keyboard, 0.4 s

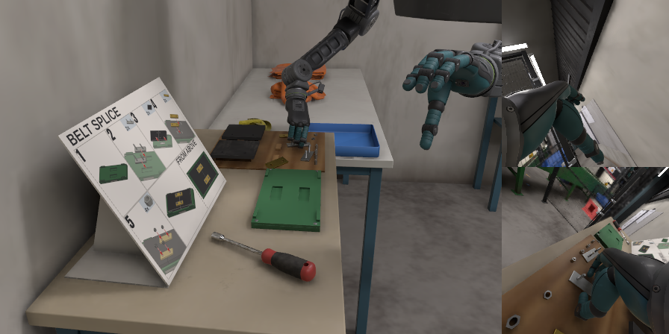R 129 481 1274, -13 99 -1, 5 0 -100, 21, tips 16 22 106, 17 72 107, 6 44 74, -10 40 66. L 224 179 588, -54 57 -61, 38 82 42, 96, tips 15 12 123, 21 -106 124, 4 -106 125, -13 -107 122. Base. Camera 479, -1 39 92, 100 2 0

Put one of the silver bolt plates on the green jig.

R> f1
